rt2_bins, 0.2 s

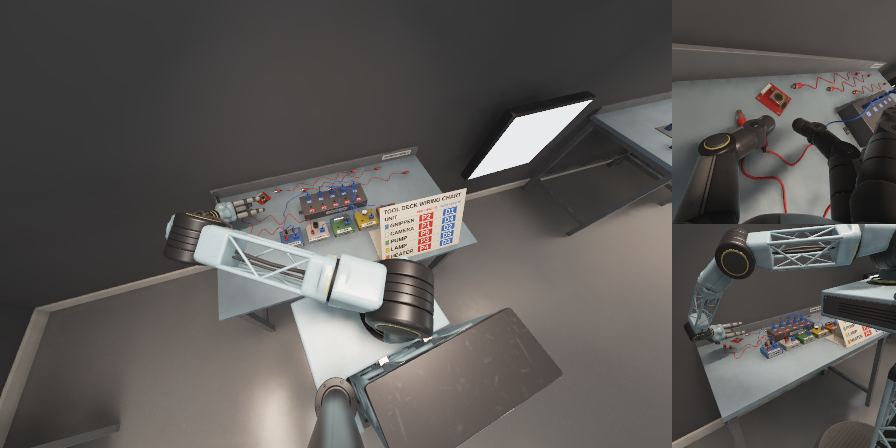R 840 333 947, 52 -68 -51, -56 -73 39, 22, tips 0 -24 176, 30 124 158, 0 21 178, -30 121 160. Camera 3 177 1886, 49 -21 -85, -40 -92 0

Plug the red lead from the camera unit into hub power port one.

0 138 138 110 136 113 115 217 128 128 128 128 128 128 128 128 128 128 128 128
